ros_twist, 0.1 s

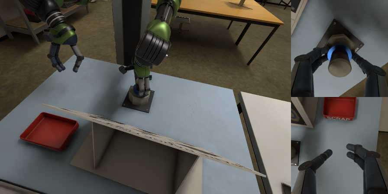R 453 -311 961, 37 -9 -92, -23 -97 0, 35, tips 0 -27 145, 12 25 147, -12 25 147. L 523 -35 894, 0 0 -100, -99 -15 0, 55, tips 0 38 145, 12 -33 146, -12 -34 147. Base. Camera 937 -124 1316, -64 18 -75, 18 98 9

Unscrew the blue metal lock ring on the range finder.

right_twist: {linear: {x: 0.000, y: 0.000, z: 0.000}, angular: {x: 0.00, y: 0.00, z: 0.00}}
right_gripper: {position: 0.035}
right_thumb: {thumb_x: 0.000, thumb_y: 0.000, thumb_z: 0.000}
right_index: {index_x: 0.000, index_y: 0.000, index_z: 0.000}
right_middle: {middle_x: 0.000, middle_y: 0.000, middle_z: 0.000}
left_twist: {linear: {x: 0.000, y: 0.000, z: 0.000}, angular: {x: -0.02, y: 0.02, z: 1.32}}
left_gripper: {position: 0.038}
left_thumb: {thumb_x: 0.000, thumb_y: -0.069, thumb_z: -0.015}
left_index: {index_x: 0.000, index_y: 0.053, index_z: -0.013}
left_middle: {middle_x: 0.000, middle_y: 0.053, middle_z: -0.013}
cmd_vel: {linear: {x: 0.000, y: 0.000}, angular: {z: 0.00}}
